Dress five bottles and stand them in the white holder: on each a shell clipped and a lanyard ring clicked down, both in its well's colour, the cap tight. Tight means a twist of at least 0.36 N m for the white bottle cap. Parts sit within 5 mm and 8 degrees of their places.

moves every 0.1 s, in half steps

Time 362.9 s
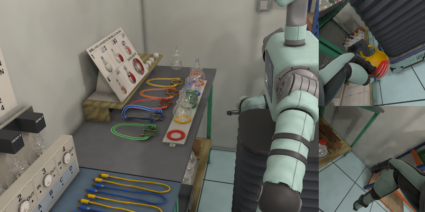C528 R602722599500600501528499596081t513491604i520587605m505587605e667659569 L556751403514599496511495401000t510463604i521457606m503453606e565636383

Li496509496
hold
Lm500511494
L500494502
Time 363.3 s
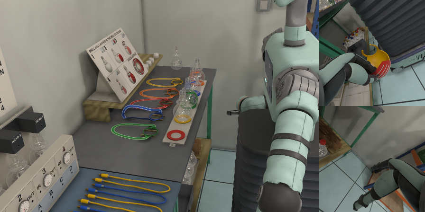C528 R602722599500600501528499596081t513491604i520587605m505587605e667659569 L556751403514599496511495401000t511464604i521457605m505453605e565636382

L499486512502498500500t505481491i496510495m499511494
L497474524504494500500
L494464532504492500500
L494456538504492500500t505482492i498512495
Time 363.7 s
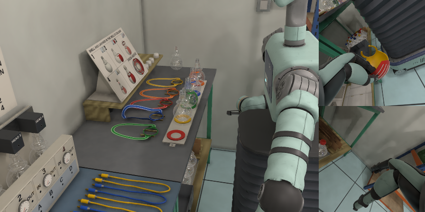C528 R602722599500600501528499596081t513491604i520587605m505587605e667659569 L555747407514599499514497401000t510463604i519456605m505453605e565632380

L491448544504490500500
L489440549504486500500
L487432553504484498500t505481492i496509497
L485426555502484498500i495507497
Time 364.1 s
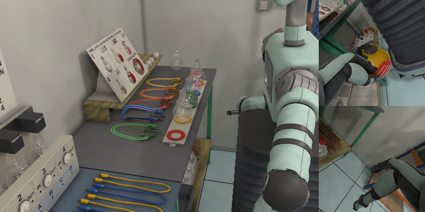C528 R602722599500600501528499596081t513491604i520587605m505587605e667659569 L553734418514599502524499403000t511464604i523459605m505453605e565622376

L483424555502484500500
L481424555504484500500
L479424555504484500500t507479491i497509496m500509495
L477424555502484500500
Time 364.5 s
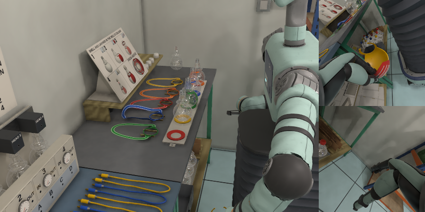C528 R602722599500600501528499596081t513491604i520587605m505587605e667659569 L548718430513599505536500407000t510465605i520459605m505454605e564611374

L474426557502484498500
L472428556502484498500
L470428556502484500500m499510495
L468428556502484500500
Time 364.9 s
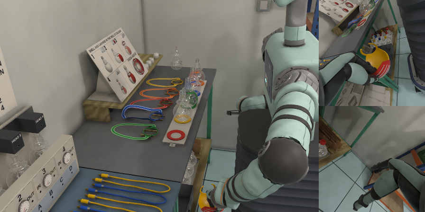C528 R602722599500600501528499596081t513491604i520587605m505587605e667659569 L542702442513599507548500412000t511464605i521458605m506454605e560601375

L466430556502484500500
L464434558500484500500t507480491m498511494
L462436560500482500500
L460436560500482500500
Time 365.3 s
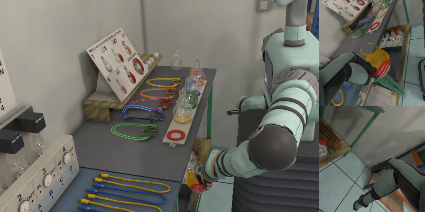C528 R602722599500600501528499596081t513491604i520587605m505587605e667659569 L534687455512599509559500419000t512464605i521458606m507454605e555596378

L458440560500482500500i496510495m497512493
L458444563502482500500
L454446563500482500500
L452450565500480500500
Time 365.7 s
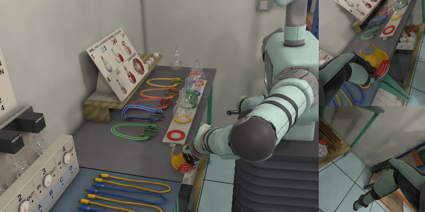C528 R602722599500600501528499596081t513491604i520587605m505587605e667659569 L524675469512599510570499428000t512464605i520457605m508455605e546594385

L450456567500480500500
L448460567498480500500e442492559
L448468567498478500500e444496563
L448478563498478500500e450500563
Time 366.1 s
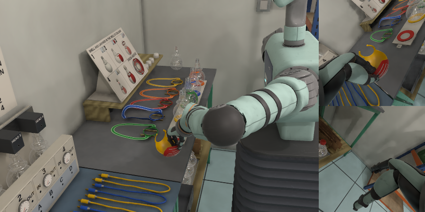C528 R602722599500600501528499596081t513491604i520587605m505587605e667659569 L512667484511599511581498441000t512464605i519457606m508455604e533593397

L452488559498478500500
L457498553498478500500t507480491i497512495
L467514540498478500500
L478528527496480500500
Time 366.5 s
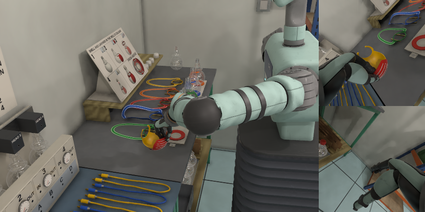C528 R601722599500600501528499596081t513491604i520587605m505587605e667659569 L503667494511599511588496453000t513464605i518456606m508455604e524596411

L489534511i498514493m497510494
L498534502
L502530498t505479490i498513494m497509495
L504522498i495506498
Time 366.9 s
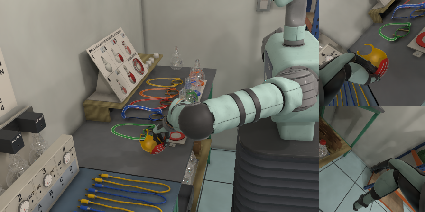C528 R602722599500600500528500596081t513491604i520587605m505587605e667659569 L500676497510599510591494459000t515466605i523459605m507456604e523602414

L502510498
Li495507497m498508496
Li496512495m499507497
Lt503480491i496514494m500506497
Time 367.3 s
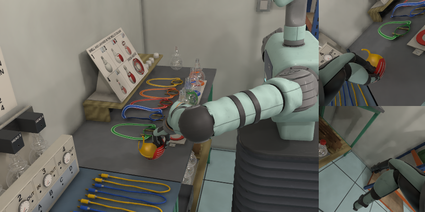C528 R601722599500600500528500596081t513491604i520587605m505587605e667659569 L500677497510599510591495459000t515464604i521455606m504456604e523603414

Li496513494m500505497
hold
Li496511495m499507496
L504498498500498500500
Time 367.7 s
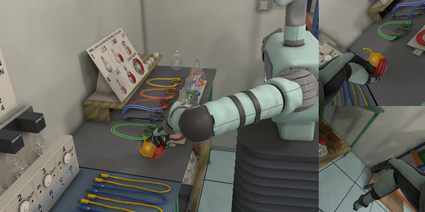C528 R601722599500600501528500596081t513491604i520587605m505587605e667659569 L500677497510599510591495459000t515464605i521456606m504455604e523603414

Lt503480491i496512495m500506497
L502496498
hold
Lt502480491i496513494
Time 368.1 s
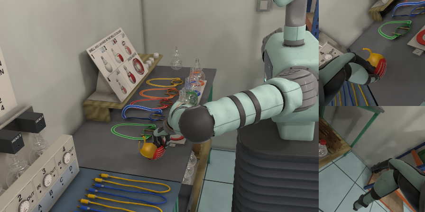C528 R601722599500600500528500596081t513491604i520587605m505587605e667659569 L501677496510599510592495460000t515464604i520455606m505455604e523603414

L500498502498504494500
L500502504493508482500t502481491i497515493
L500502504492508475500i498517492
L500502506492508475500e488472529
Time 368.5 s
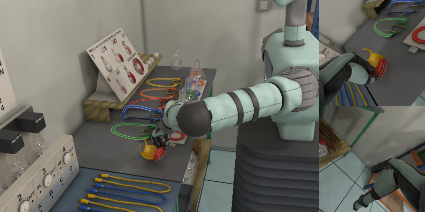C528 R602722599500600501528499596081t513491604i520587605m505587605e667659569 L501678497522597506588482457000t514464604i520456606m505455605e521600417

L498502506490510475500i497513495
L494500508490510475500i496509496
L487498509488508475500
L481498511485506477500
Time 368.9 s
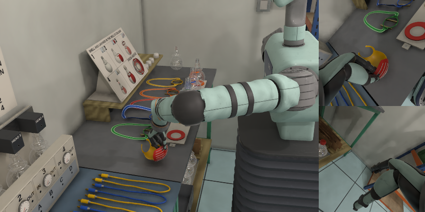C528 R602722599500600501528499596081t513491604i520587605m505587605e667659569 L499679498541591495580462453000t513464604i521456606m505454605e519597425

L481498513485506477500i496512495
L481498513483508477500
L479496515483506477500t502481492i497514494
L479494515483502477500
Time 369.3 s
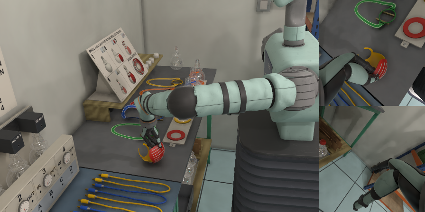C528 R601722599500600501528499596081t513491604i520587605m505587605e667659569 L495679501554582484570445455000t513464604i519456606m505455605e517600438

L479494515483500477500i498515493
L481494515483500479500
L492494507489500485500
L506496496
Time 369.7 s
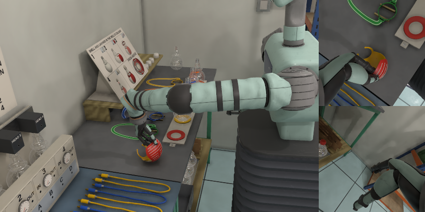C528 R601722599500600500528500596081t513491604i520587605m505587605e667659569 L491678504568568474558428462000t513464604i518456606m505455605e517604451

L517496487
L519496483500500500500
L519496485
L517498487
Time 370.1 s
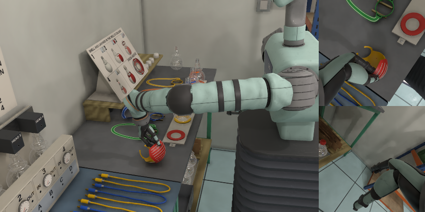C528 R602722599500600501528500596081t513491604i520587605m505587605e667659569 L495678501568568473558427462000t513464604i518456606m505455605e517603447

L517498489
L517496487
L517496487
L519496487
